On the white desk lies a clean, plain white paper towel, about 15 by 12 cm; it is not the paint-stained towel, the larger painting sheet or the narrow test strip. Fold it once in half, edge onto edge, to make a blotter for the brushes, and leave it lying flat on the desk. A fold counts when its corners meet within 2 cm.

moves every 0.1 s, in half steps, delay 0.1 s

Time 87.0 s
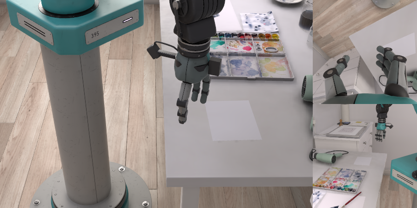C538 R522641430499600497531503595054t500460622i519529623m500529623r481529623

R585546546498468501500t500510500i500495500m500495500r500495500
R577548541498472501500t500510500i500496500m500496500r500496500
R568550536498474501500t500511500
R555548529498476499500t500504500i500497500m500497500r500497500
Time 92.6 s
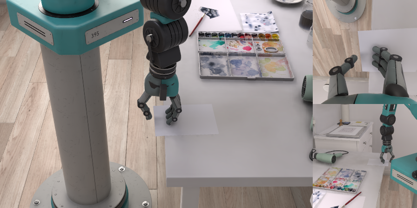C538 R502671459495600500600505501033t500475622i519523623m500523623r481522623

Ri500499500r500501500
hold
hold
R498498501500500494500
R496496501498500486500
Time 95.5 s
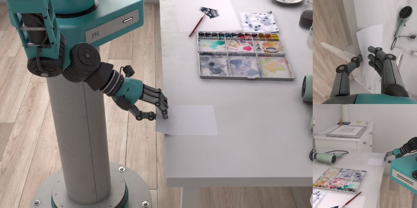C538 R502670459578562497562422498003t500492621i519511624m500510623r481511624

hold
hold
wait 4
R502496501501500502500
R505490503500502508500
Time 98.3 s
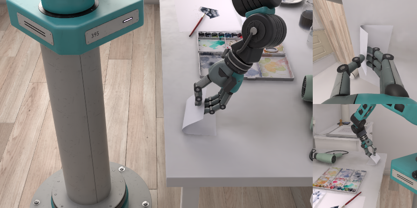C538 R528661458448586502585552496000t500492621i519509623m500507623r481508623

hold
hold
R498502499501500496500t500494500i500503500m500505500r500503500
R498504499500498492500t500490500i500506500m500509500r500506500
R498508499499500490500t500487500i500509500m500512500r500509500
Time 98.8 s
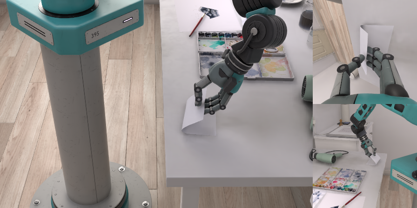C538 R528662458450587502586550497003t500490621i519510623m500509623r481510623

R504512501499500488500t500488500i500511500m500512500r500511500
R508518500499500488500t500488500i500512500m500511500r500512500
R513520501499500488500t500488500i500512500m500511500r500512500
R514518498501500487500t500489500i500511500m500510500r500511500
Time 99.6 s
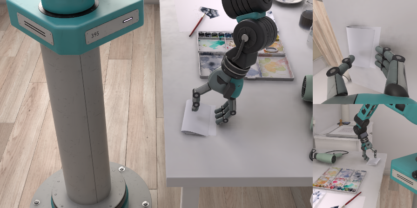C538 R533668458465594502594535497047t500469622i519530623m500530623r481530623

R515500500499500488500
R510490499499500490500
R504480499500500494500
R482474501500500494500
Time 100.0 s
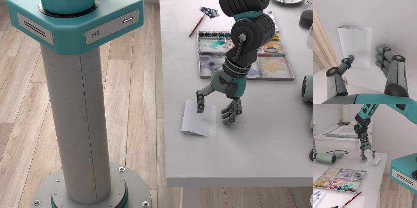C538 R536667458473596501596527496048t500468621i519530623m500530623r481531623

R455474502500500494500
R430482502
R416494504499500496500
R421510505500500494500
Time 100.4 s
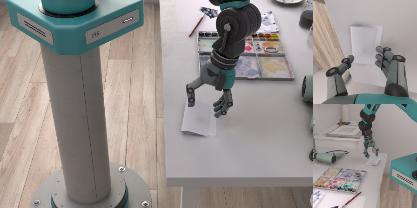C538 R525662458477597501597523496048t500468621i519530623m500530623r481531623

R435522505500500494500
R457528503
R476526502
R490520501
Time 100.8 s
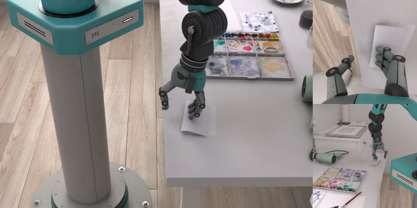C538 R513667459480598501598520496048t500468621i519530623m500530623r481531623

R496514499
hold
hold
hold
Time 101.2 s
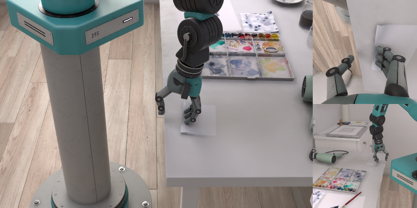C538 R512669459480598501598520496048t500468621i519530623m500530623r481531623

hold
R502486501499500498500t500496500i500504500m500504500r500504500
R504470501499500496500t500493500i500507500m500507500r500507500
R510444499498500494500t500490500i500510500m500510500r500510500
R518426499500500492500t500489500i500511500m500511500r500511500
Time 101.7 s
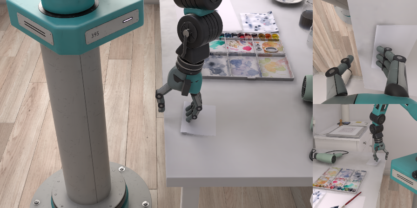C538 R513665459482598501598518496056t500464622i519535623m500535623r481535623

R533416499499500490500
R545424498500502492500
R543444499500502494500
R532464497500500494500
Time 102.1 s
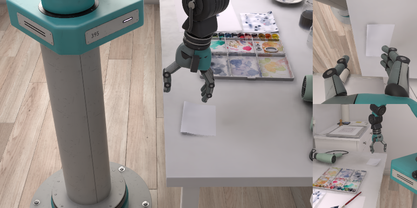C538 R520649459488599500599512495073t500455622i519544623m500544623r481544623

R518484499
hold
hold
hold
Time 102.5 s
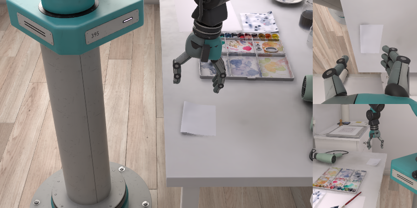C538 R524645459490600500599510496074t500455622i519544623m500544623r481544623

hold
hold
hold
hold
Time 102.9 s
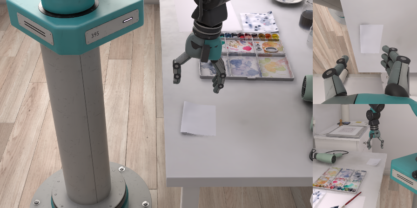C538 R524646458490600500599510496074t500455622i519544623m500544623r481544623

hold
hold
hold
hold
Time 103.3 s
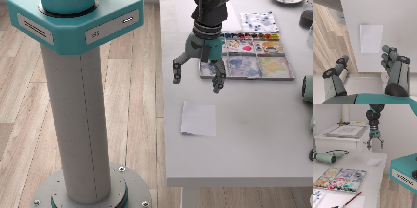C538 R524646458490600500599510496074t500455622i519544623m500544623r481544623

done
